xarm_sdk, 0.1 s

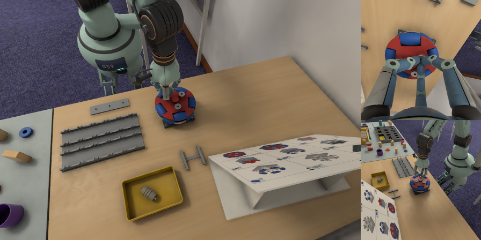R 413 245 105, -1 0 -100, -99 11 1, 5, tips 0 -11 145, 9 5 144, -9 6 144. Base. Camera 791 215 572, -49 11 -86, 17 98 3
arm.set_servo_cartesian([412.7, 245.1, 105.2, 179.4, -0.1, -96.0])
arm.set_gripper_position(32)
arm.move_thumb(0.0, -11.2, 145.0)
arm.move_index(8.9, 5.1, 144.2)
arm.move_middle(-9.1, 5.5, 144.0)
base.move(0.0, 0.0, 0.0)

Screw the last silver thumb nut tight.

arm.set_servo_cartesian([412.8, 245.1, 105.2, 179.4, -0.1, -89.5])
arm.set_gripper_position(43)
arm.move_thumb(0.0, -15.2, 147.0)
arm.move_index(12.9, 7.1, 147.2)
arm.move_middle(-13.1, 7.5, 147.0)
base.move(-0.2, -0.1, 0.0)
